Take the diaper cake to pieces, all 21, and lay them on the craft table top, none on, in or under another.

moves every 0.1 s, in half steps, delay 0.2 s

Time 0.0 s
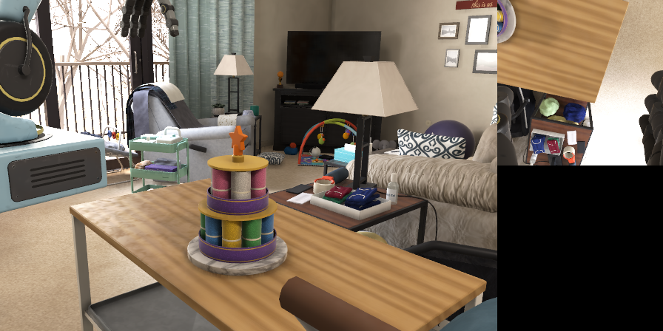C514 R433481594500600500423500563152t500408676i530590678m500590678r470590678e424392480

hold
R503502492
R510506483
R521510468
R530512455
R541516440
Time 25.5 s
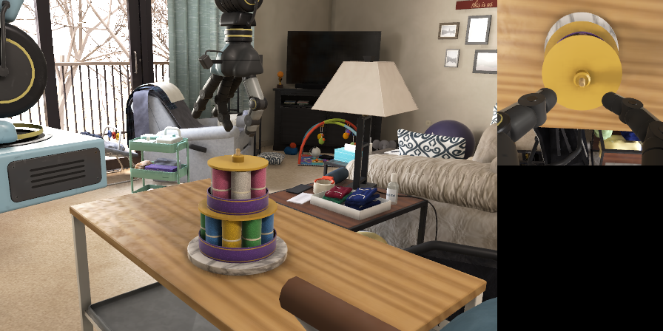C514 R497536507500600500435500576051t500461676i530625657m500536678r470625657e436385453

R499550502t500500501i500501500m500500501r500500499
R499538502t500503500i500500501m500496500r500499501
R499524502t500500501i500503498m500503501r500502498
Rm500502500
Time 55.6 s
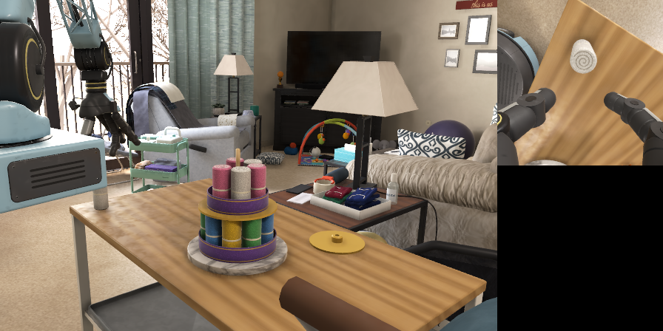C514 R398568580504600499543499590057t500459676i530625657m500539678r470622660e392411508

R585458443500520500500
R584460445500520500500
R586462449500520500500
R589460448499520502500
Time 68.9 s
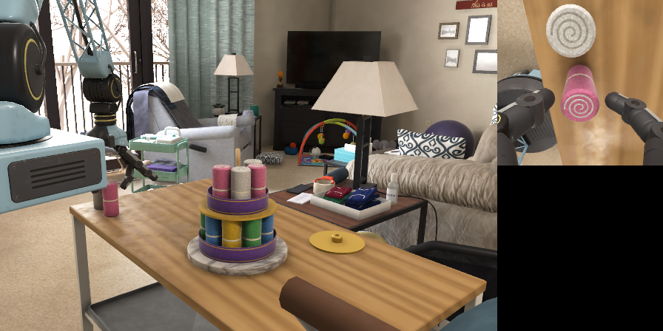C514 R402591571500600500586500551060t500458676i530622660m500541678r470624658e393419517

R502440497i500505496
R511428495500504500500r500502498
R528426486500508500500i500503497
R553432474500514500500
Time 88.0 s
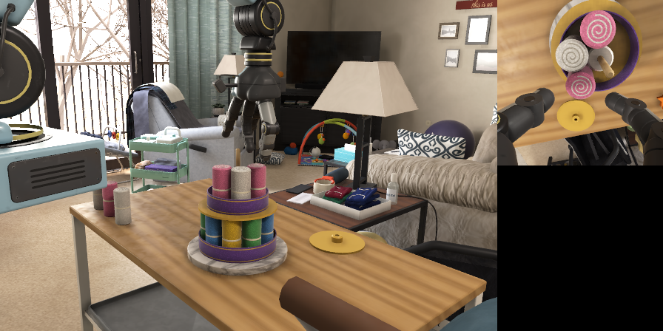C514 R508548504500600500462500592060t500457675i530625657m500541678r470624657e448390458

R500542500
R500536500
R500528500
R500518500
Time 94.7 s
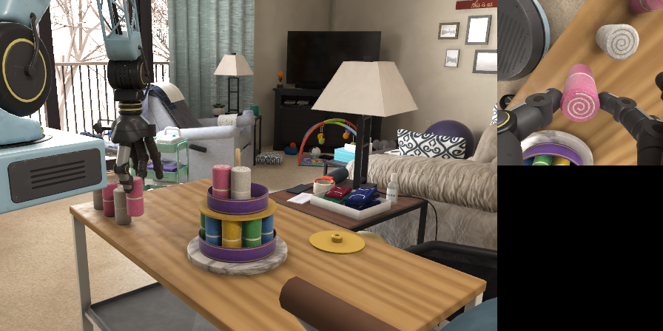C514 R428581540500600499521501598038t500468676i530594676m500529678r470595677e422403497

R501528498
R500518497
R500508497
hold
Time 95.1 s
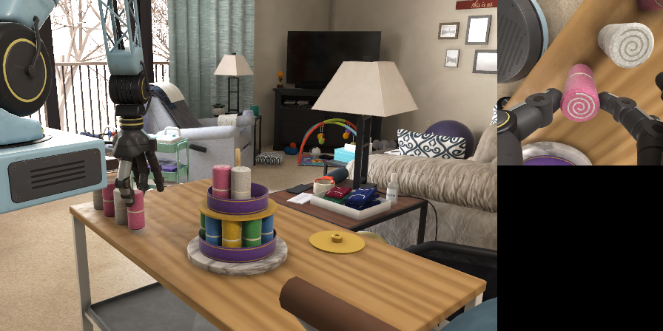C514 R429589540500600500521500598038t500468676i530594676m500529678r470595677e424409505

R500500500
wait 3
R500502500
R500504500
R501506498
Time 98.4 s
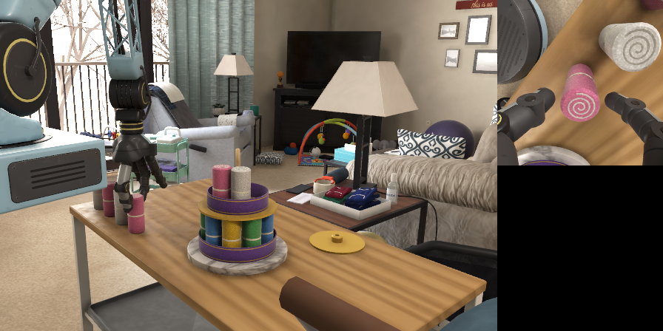C514 R429591540500600500521500598059t500458676i530619662m500540678r470618663e424411507

Rr500505496
Rr500504496
R500498497i500501499
R500488497
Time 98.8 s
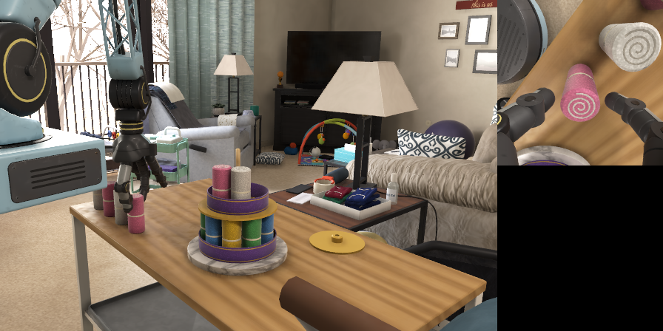C514 R429591540500600500521500598059t500458676i530624658m500540678r470622660e424411507

R501474498
R502454501
R503438500
R511426495500502500500
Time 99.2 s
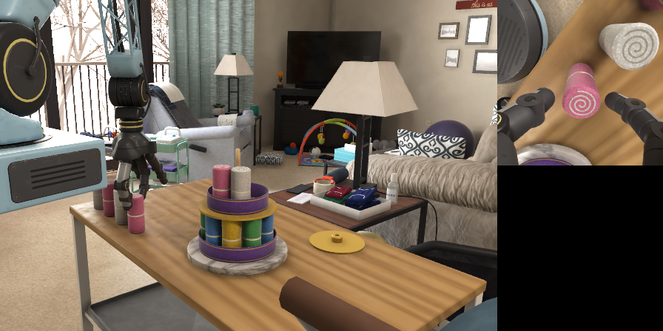C514 R429589539500600500521500598059t500458676i530623658m500540678r470624657e423409505

R521420488500506500500
R540422475500510500500
R556426464499512502500
R566430456499514502500
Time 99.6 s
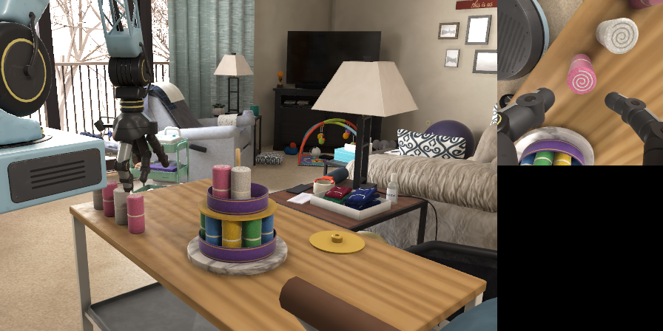C514 R431575538501600501523499597059t500458676i530623658m500540678r470624657e423400492

R570432457500516500500
R570430457498518499500
R570428457498518499500
R572426458497516500500
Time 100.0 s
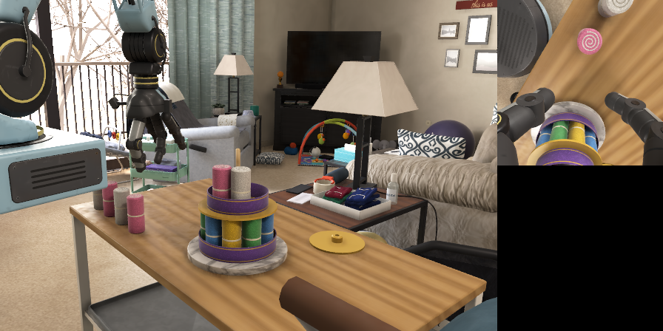C514 R443561531500600501532499595059t500458676i530623658m500540678r470624657e426391475

R572428456497516500500
R576432453498516499500
R580440451500516500500
R584454449500514500500
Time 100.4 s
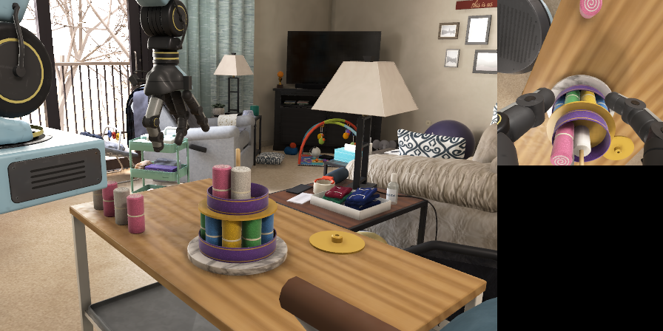C514 R457546522500600500543500590059t500458676i530623658m500540678r470624657e425385459

R586468449498512499500
R587484447498510499500
R591492445498510499500
R593498444498510499500
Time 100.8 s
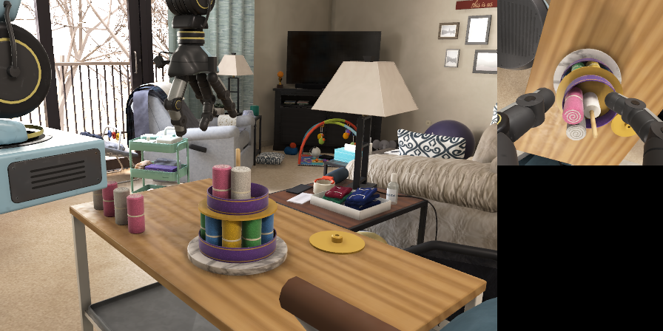C514 R473536512500600501552499586059t500458676i530623658m500540678r470624657e424382449

R591502445498510499500
R573514454498508499500
R555528465
R530540482498502499500
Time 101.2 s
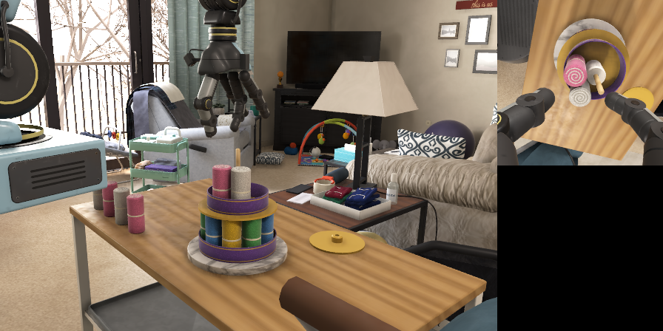C514 R491535501500600501557500582059t500458676i530623658m500540678r470624657e429383448

R513544492
R501536498
R498524499
R500512500
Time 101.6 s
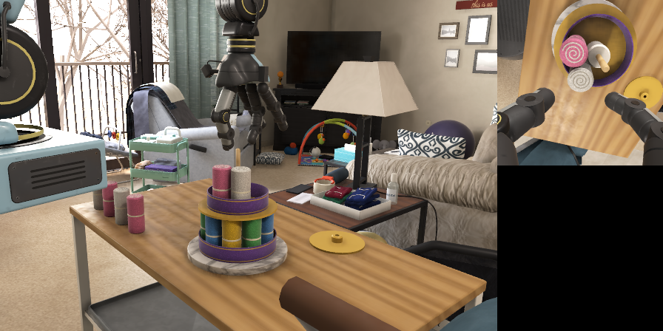C514 R499542496500600500559500581059t500458676i530623658m500540678r470624657e437385453

hold
hold
hold
R500508500
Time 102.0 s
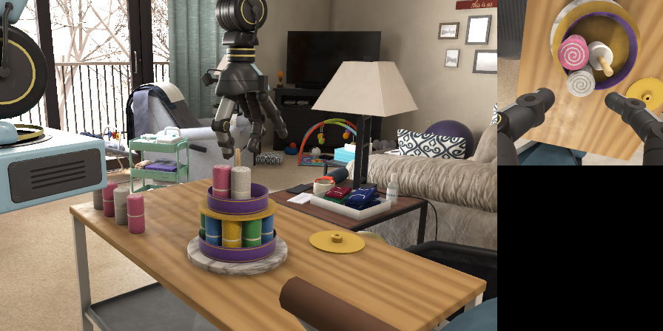C514 R499546496500600500559500581059t500458676i530623658m500540678r470624657e439386455

R501520498
R501532498
R501538498
R499542502
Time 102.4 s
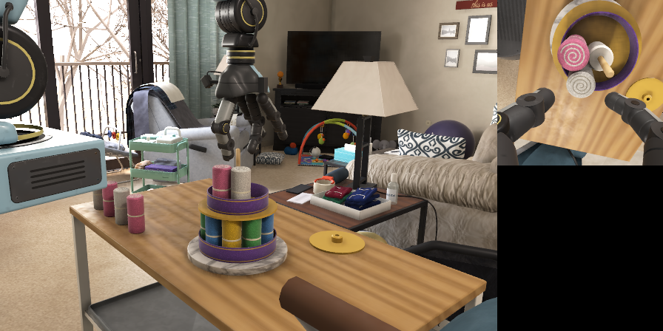C514 R499547496500600500559500581059t500458676i530623658m500540678r470624657e440387456

R498540503
R499536502
R500530500
R500522500
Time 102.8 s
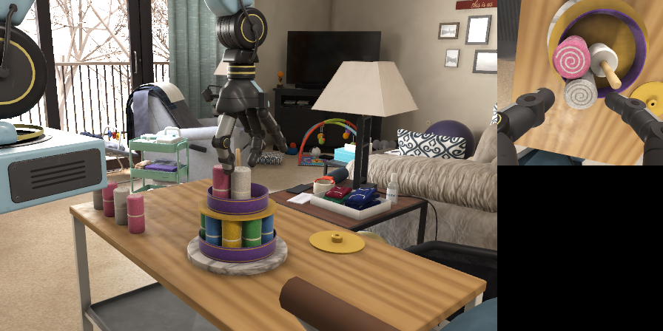C514 R499555496500600500559500581059t500458676i530623658m500540678r470624657e445390460

R500514500
hold
R500502500
hold
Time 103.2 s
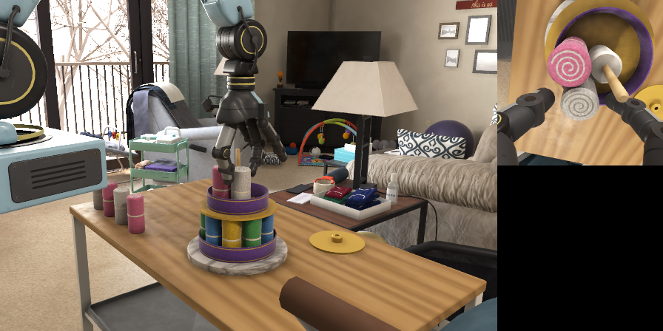C514 R499560496500600500559500581059t500458676i530623658m500540678r470624657e448392463

hold
Rt500504500m500496500
Rt500505500m500495500
Rt500505500m500495500
Rt500505500m500495500
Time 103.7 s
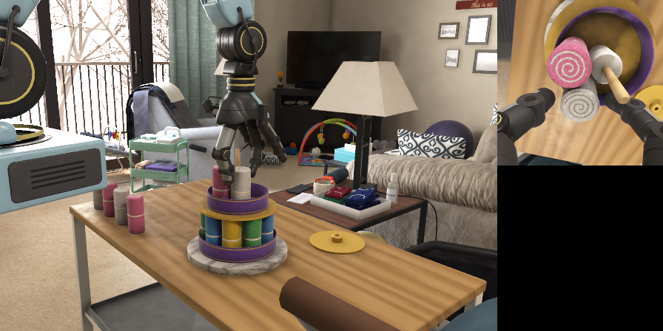C514 R499560496500600500559500581059t500458676i530623658m500540678r470624657e448392463

Rt500505500m500495500
Rt500505500m500495500
Rt500505500m500495500
Rt500505500m500495500
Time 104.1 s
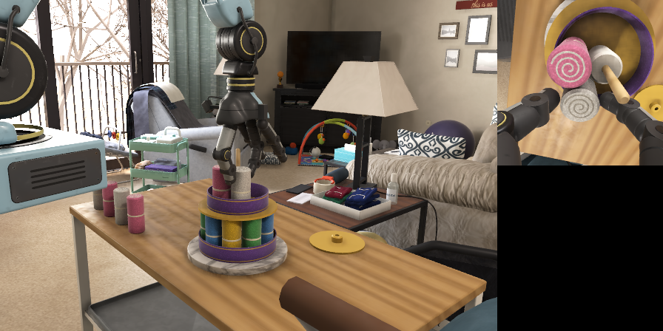C514 R499560496500600500559500581045t500464676i530623658m500533678r470624657e448392463

Rt500502499m500497499
Rt500505498i500499501m500491497r500496503
Rt500508497i500495504m500486495r500493506
Rt500510498i500491507m500485496r500492506
Rt500510498i500491507r500492506
Ri500492506r500492506
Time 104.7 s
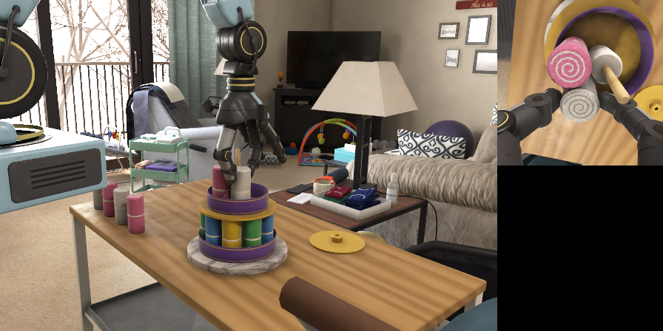C514 R499560496500600500559500581039t500467676i530622660m500530678r470621660e449392463

Ri500492505r500492505
Ri500492505m500485496r500492505
Ri500492505r500492505
Ri500492505r500492504
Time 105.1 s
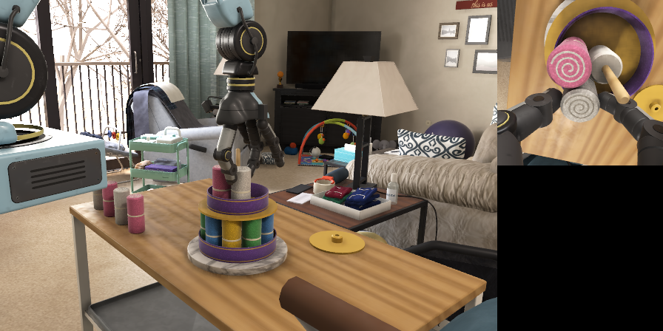C514 R499560496500600500559500581039t500468676i530611668m500530678r470611667e449392463

R498494499i500493504r500492504
R500486497i500496502r500493504
R500474497
R500464500i500498501r500496503
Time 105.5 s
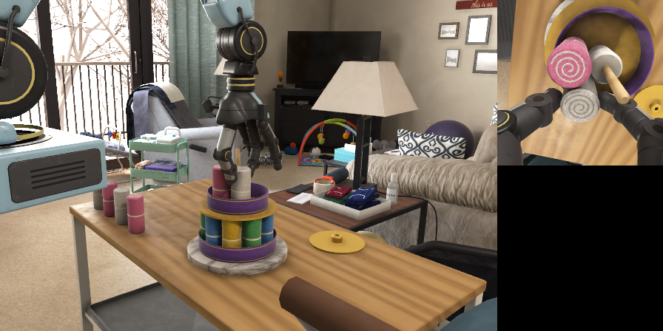C514 R499560496500600500559500581039t500468676i530601674m500530678r470601672e448392463

R500450500
R500440500
R501428498
R501418498
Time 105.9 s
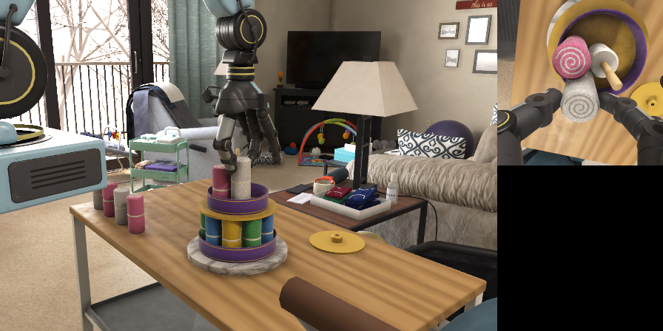C514 R499553496501600500559500581039t500468676i530599675m500530678r470597676e444389459

R500406500
R496402502
R480418510
R462440519
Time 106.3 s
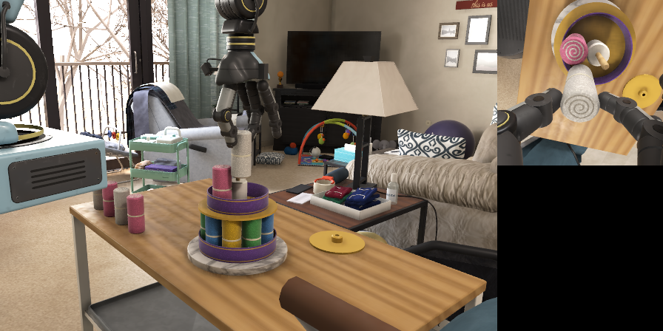C514 R499537496501600500559499581039t500468676i530598675m500530678r470596676e433384450

R436468530
R419488537
R407502544
R408510545
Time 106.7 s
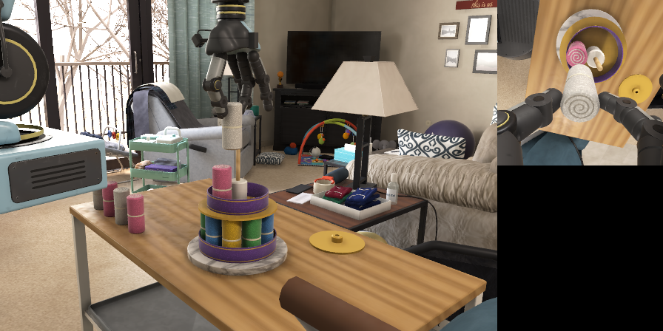C514 R492524499501600500559499581039t500468676i530598675m500530678r470596676e423381442

R412524543
R420542539
R427560536
R431570534
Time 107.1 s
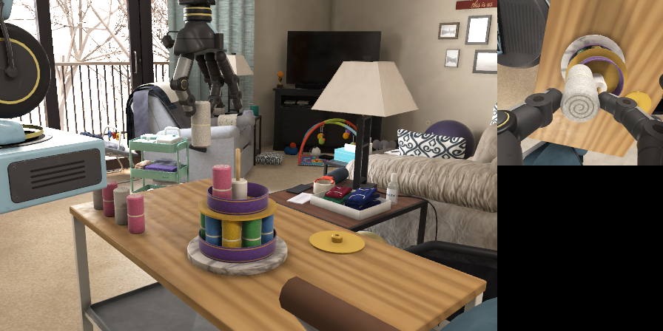C514 R474526508501600500559500581039t500468676i530598675m500530678r470596676e419380441

R431572531
R431570531
R429568533
R430568536
